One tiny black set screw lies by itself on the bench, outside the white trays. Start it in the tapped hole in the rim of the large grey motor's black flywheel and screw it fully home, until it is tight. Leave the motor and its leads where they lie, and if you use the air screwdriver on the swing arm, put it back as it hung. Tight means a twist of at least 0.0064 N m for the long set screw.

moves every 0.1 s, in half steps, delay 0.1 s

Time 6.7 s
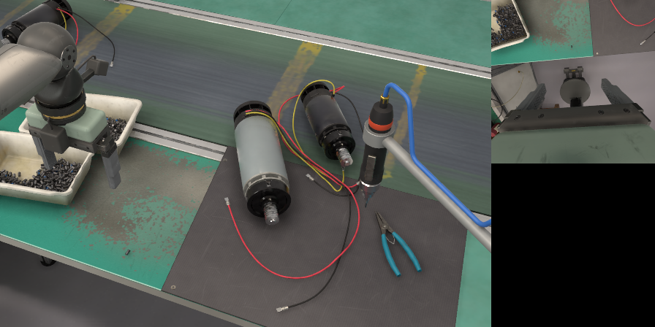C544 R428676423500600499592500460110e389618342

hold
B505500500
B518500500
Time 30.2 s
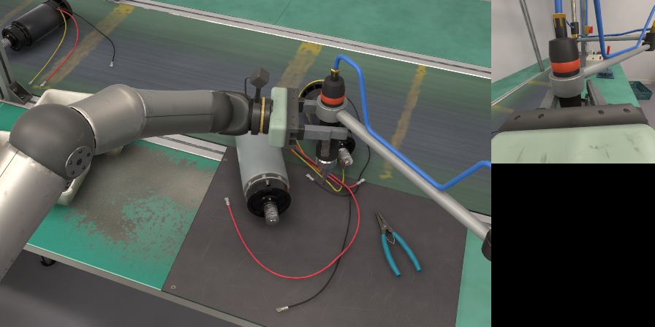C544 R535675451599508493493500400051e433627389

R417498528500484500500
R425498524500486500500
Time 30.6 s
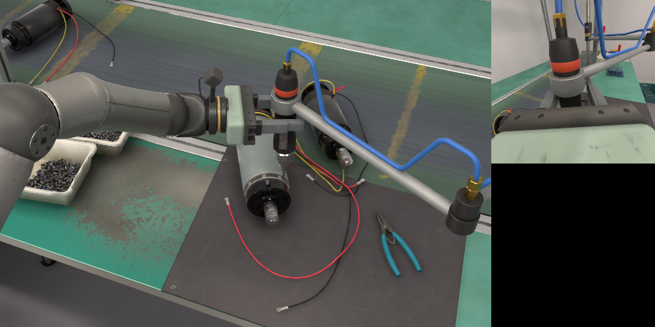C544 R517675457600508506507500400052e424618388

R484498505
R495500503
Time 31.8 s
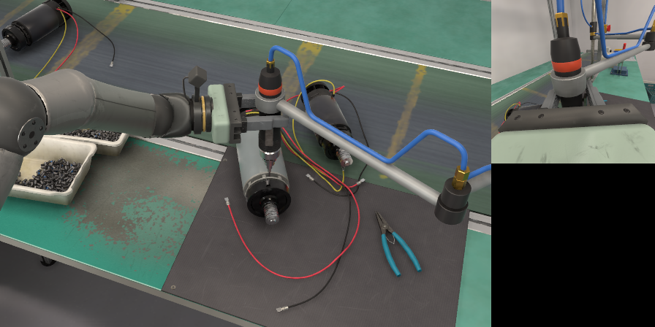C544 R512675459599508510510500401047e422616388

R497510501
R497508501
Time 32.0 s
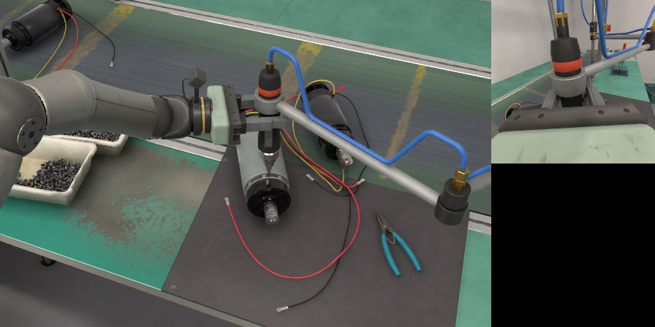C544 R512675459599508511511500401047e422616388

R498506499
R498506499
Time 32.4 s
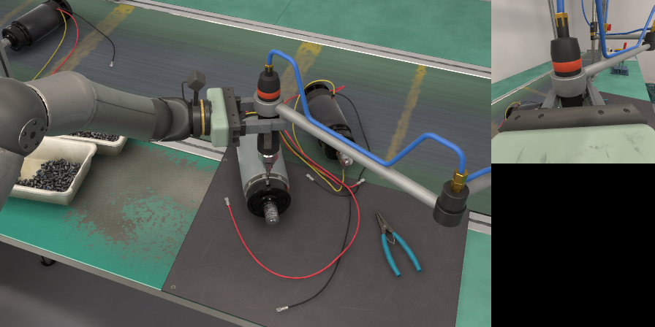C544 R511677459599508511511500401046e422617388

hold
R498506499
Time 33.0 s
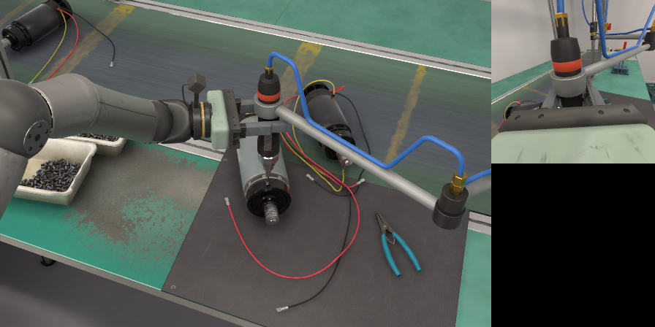C544 R511678459599508511511500401046e423618388

R498506499
R498506499
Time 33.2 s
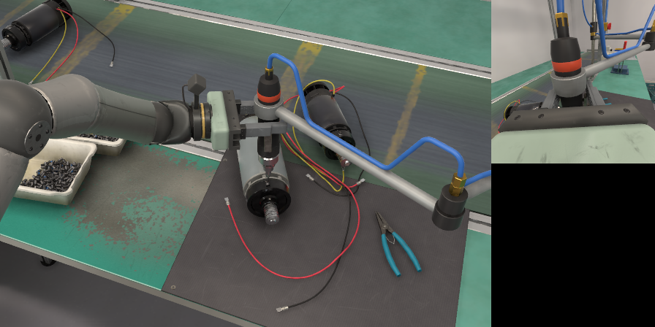C544 R511679459599508511511500401046e423618388

hold
R500504500
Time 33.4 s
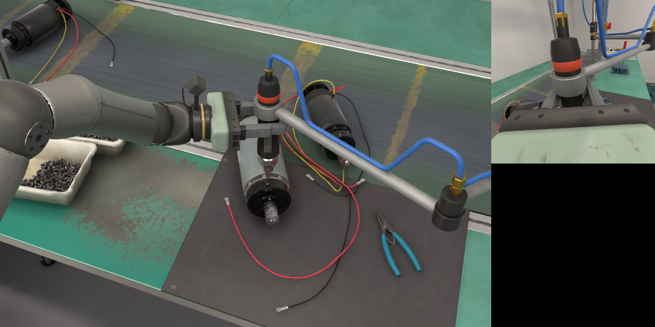C544 R511679459599508511511500401046e423618388

R500504500
R500504500
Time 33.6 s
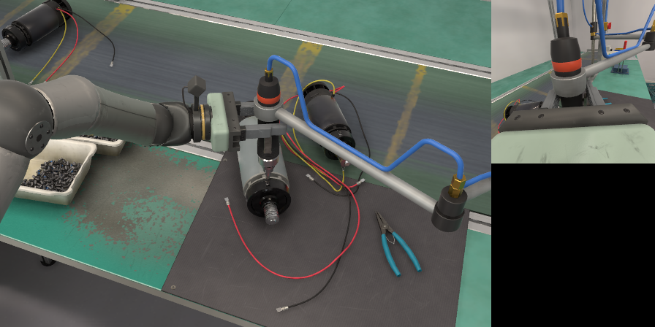C544 R511679459599508511511500401046e423618389

R500506500
hold
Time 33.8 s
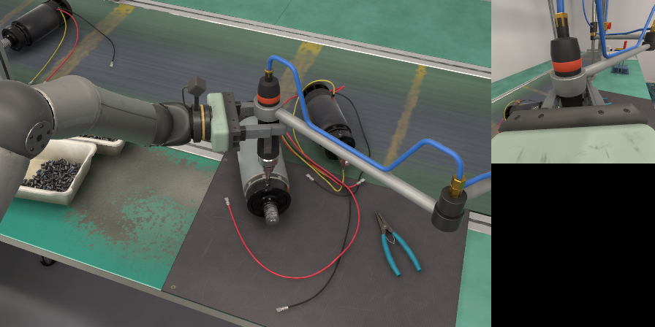C544 R511679459599508511511500401046e424618389

R500498500
hold
hold
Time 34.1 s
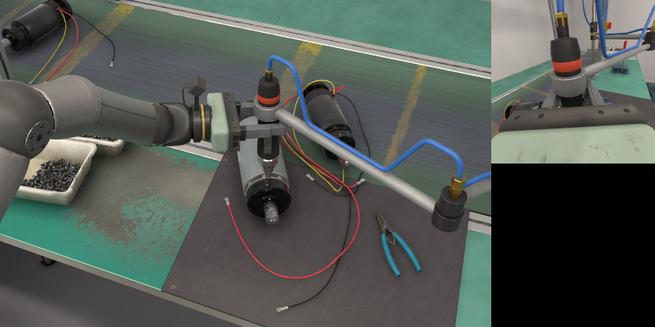C544 R511679459599508511511500401046e423618389

hold
hold
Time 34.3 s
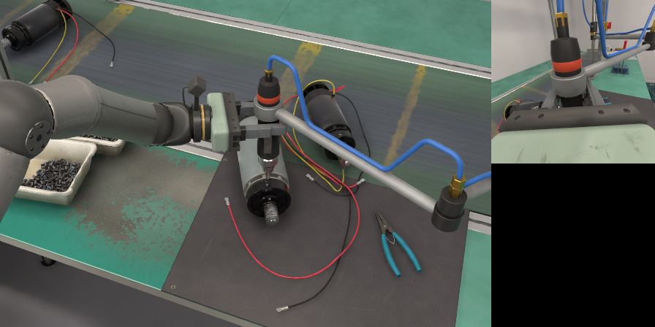C544 R511679459599508511511500401046e423618389

hold
R500496500
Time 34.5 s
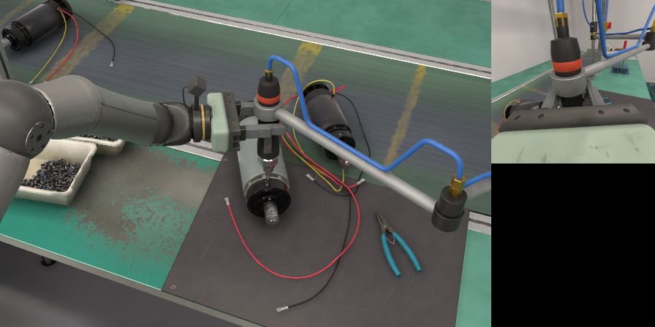C544 R511679459599508511511500401046e423618389

R500492500500502500509
R503486499
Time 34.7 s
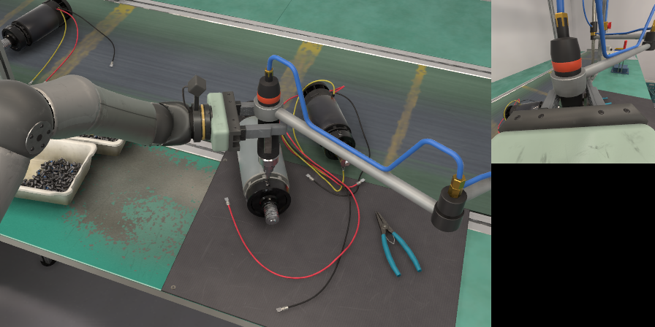C544 R511679459599508511511500401046e423618389

R508482496500504500514
R525482489500506500503
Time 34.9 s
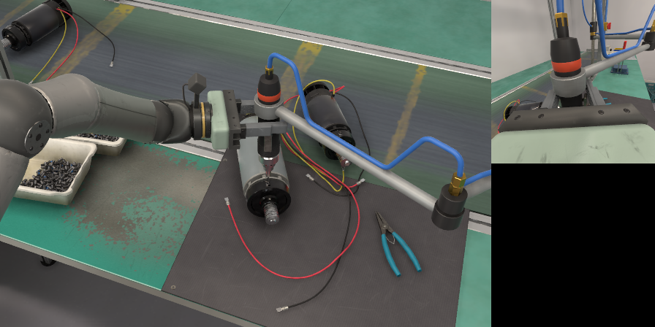C544 R512678459599508510510500400060e423618388

R544486481503510499500
R566492471503516499500
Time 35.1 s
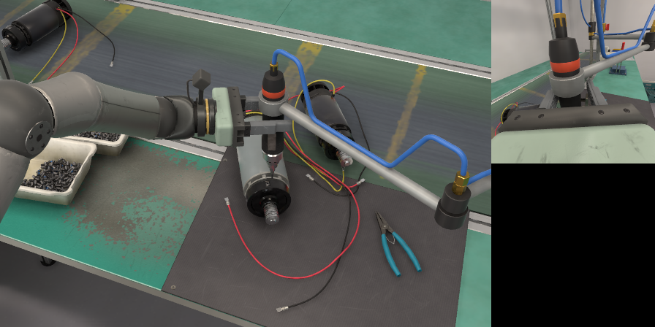C544 R515677458599508507507500400051e424618388

R579500471500518500500
R581512469500516500500
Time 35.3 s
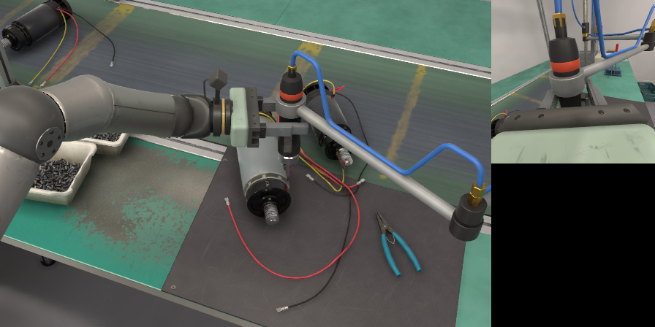C544 R523676455600507501501500400051e426621389

R581522469502516501500
R578530473502516501500
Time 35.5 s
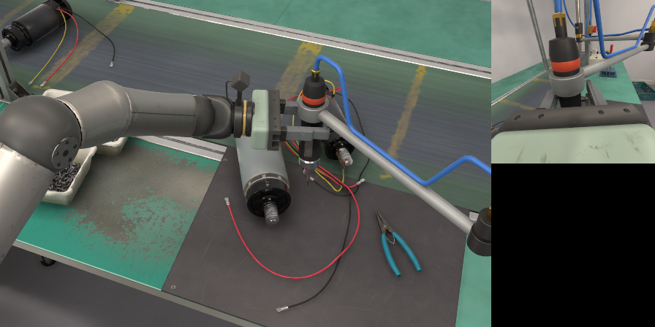C544 R532677451600507494494500400051e430625390

R576530474500514500500
R573528475499512502500
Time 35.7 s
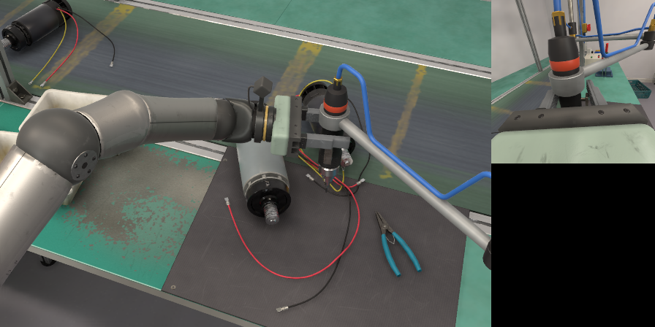C544 R541680448599507488488501401051e435631391

R569528476499510502500
R557524478500508500500
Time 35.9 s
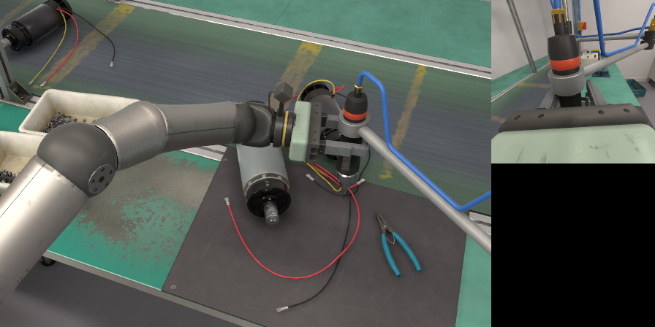C544 R549683445598508483483500401051e439638392

R542522486500506500500
R523518493500504500500
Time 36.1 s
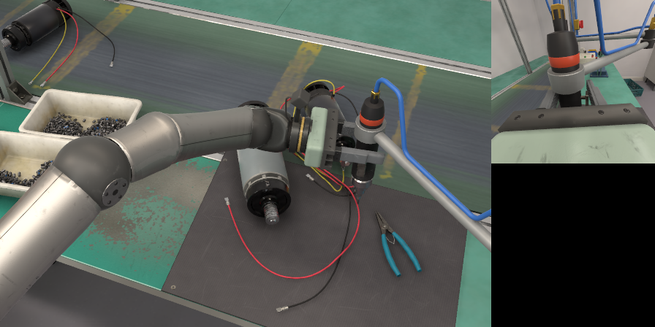C544 R555685443598507480480501402051e443644392

R509516497
R502512501
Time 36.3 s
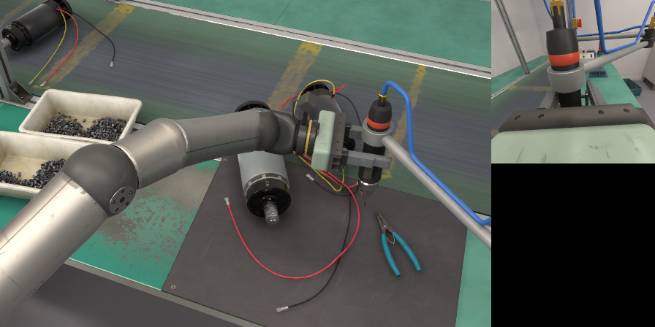C544 R557686442597507479479500402051e444648392

hold
R499506502
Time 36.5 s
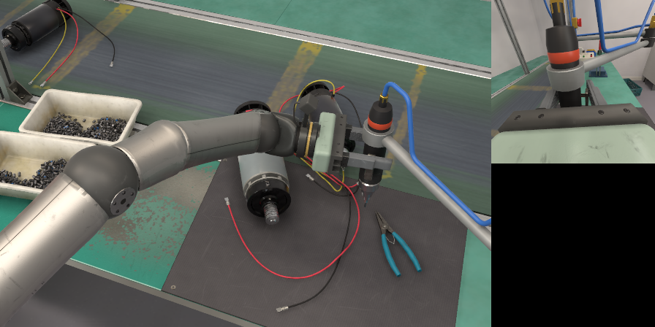C544 R558687442597507479479500402051e445649392

hold
hold
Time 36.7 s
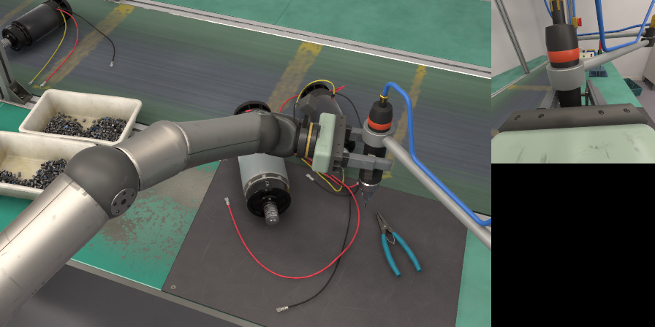C544 R558687442598507479479500402051e445649392

hold
R500502500500500500521
hold
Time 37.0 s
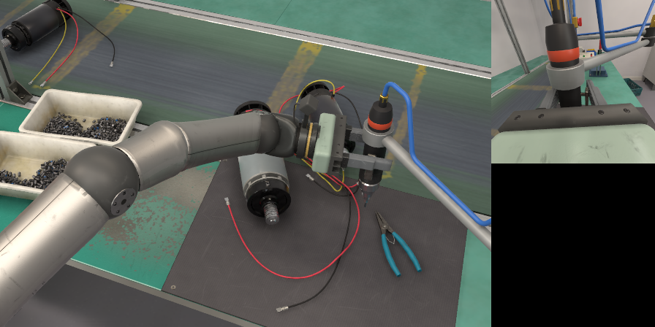C544 R558688442598508479479500402051e445649392

hold
hold
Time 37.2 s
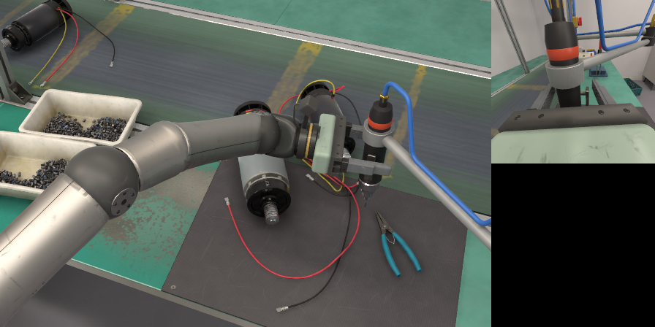C544 R558688442598508479479500402072e445649392

R497498501
R489498503
R480498504500500500506
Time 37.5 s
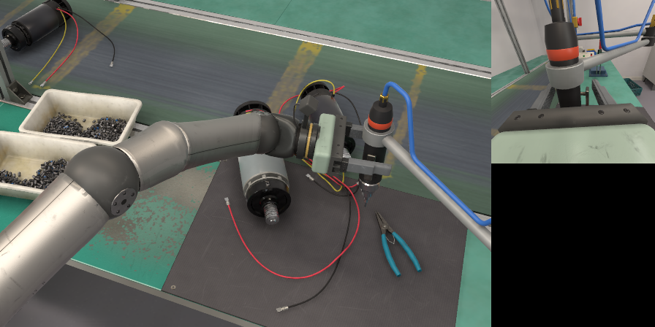C544 R557688443598507479479500402072e445649392

R464496507
R449496509500500500504
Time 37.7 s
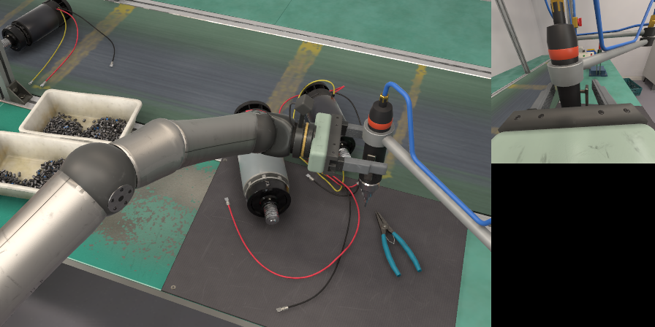C544 R555687443598507479479500402079e443647393

R435490506
R426486501500502500504
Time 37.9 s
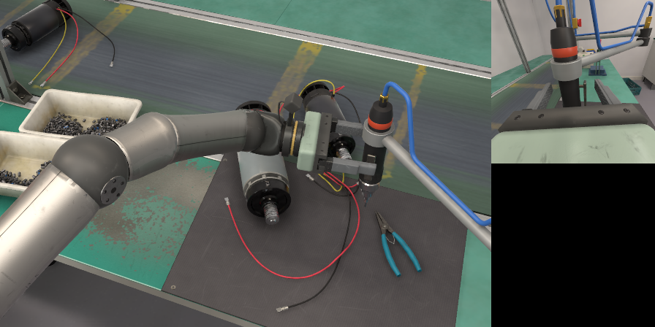C544 R549687444598507479479500402083e441643393

R427484493
R434484489
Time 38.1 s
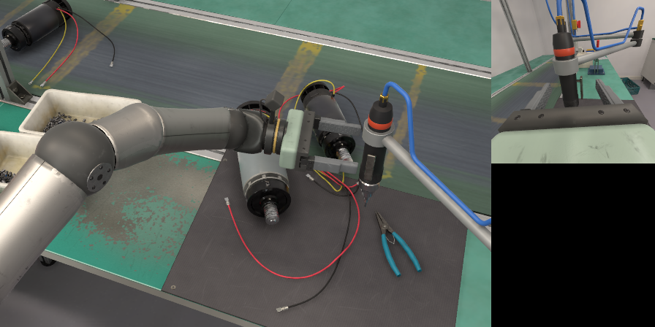C544 R541685444598507479479500402087e437637393

R451486489e483462488
R468492494
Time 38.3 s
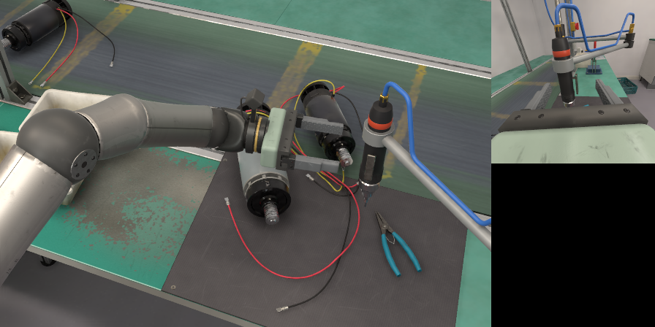C544 R534684443598507479479500402087e433631392

R487498496
hold
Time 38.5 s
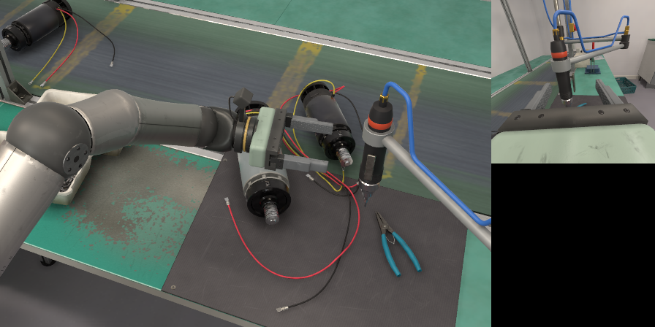C544 R530683442597507479479500402087e432628391

R500500500
hold
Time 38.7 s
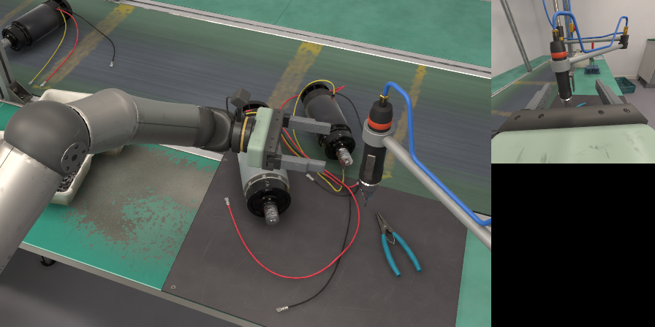C544 R529683442597507479479500402087e432628391

hold
hold
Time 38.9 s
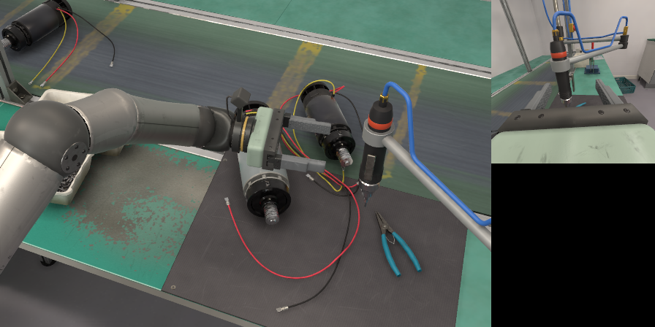C544 R529683442597507479479500402087e432628391

hold
hold
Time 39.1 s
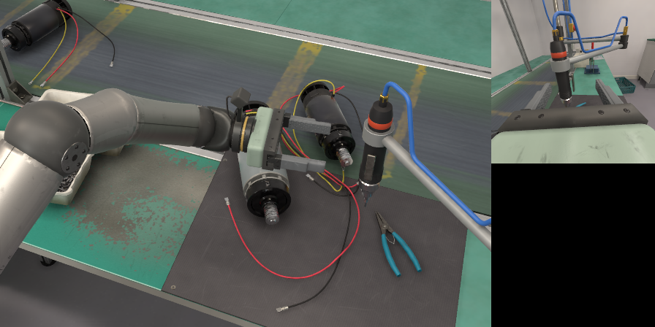C544 R529683442597507479479500402087e432628391

hold
hold
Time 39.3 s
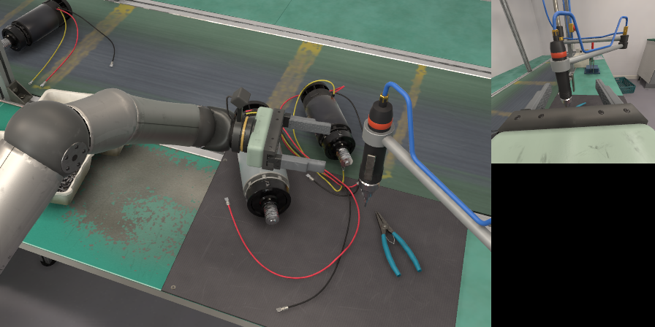C544 R529683442597507479479500402087e432628391

done
